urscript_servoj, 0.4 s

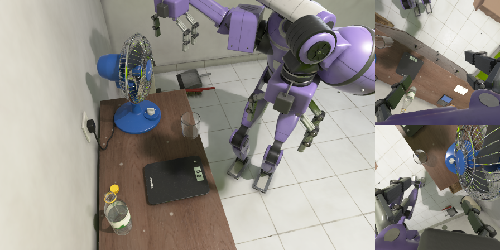R joints 46 117 25 107 126 -114 40, 419 -342 1161, 0 0 -100, 0 -100 0, 128. L joints 141 60 -68 75 -74 115 -129, 633 122 1165, 0 0 -100, 0 100 0, 128. Torso joints 317. Camera 1118 170 1662, -56 -36 -74, -54 84 0
servoj([0.8017, 2.0350, 0.4330, 1.8664, 2.1988, -1.9854, 0.7055]) # right
rq_move(0) # right
servoj([2.4560, 1.0540, -1.1944, 1.3097, -1.2838, 2.0077, -2.2466]) # left
rq_move(0) # left
set_torso([0.317])

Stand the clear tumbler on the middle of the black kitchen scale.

servoj([0.8839, 2.1234, 0.4014, 1.7902, 2.2610, -2.0144, 0.6645]) # right
servoj([2.4888, 1.0704, -1.1898, 1.3369, -1.2760, 2.0142, -2.2249]) # left
set_torso([0.281])
